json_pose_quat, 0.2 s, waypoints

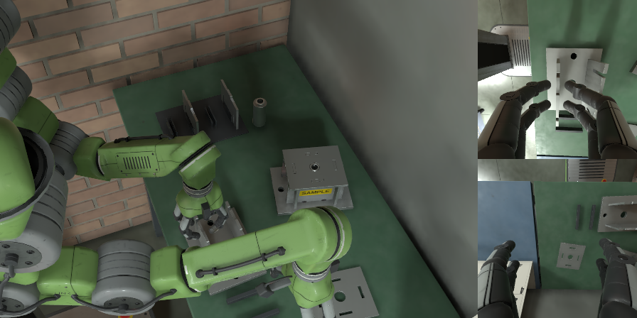R 457 -326 242, 0 0 -100, 0 100 0, 126, tips 18 -74 147, 18 74 147, -18 74 147, -18 -74 147. L 372 -32 113, 0 -1 -100, 100 0 0, 20, tips 19 18 146, 18 -18 146, -18 -18 146, -18 18 146. Base. Camera 184 -658 1223, 24 55 -80, 92 -39 1
{"right": {"position": [0.457, -0.326, 0.242], "rotation": [0.001, 0.000, -1.000, -0.001], "gripper": 0.126, "thumb": [0.018, -0.074, 0.147], "index": [0.018, 0.074, 0.147], "middle": [-0.018, 0.074, 0.147], "ring": [-0.018, -0.074, 0.147]}, "left": {"position": [0.372, -0.032, 0.113], "rotation": [0.003, 0.708, 0.706, -0.006], "gripper": 0.020, "thumb": [0.019, 0.018, 0.146], "index": [0.018, -0.018, 0.146], "middle": [-0.018, -0.018, 0.146], "ring": [-0.018, 0.018, 0.146]}, "base": [0.000, 0.000, 0.000]}

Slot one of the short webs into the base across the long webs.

{"left": {"position": [0.381, -0.005, 0.140], "rotation": [0.003, 0.712, 0.703, -0.006], "middle": [-0.018, -0.019, 0.147], "ring": [-0.018, 0.019, 0.146]}}
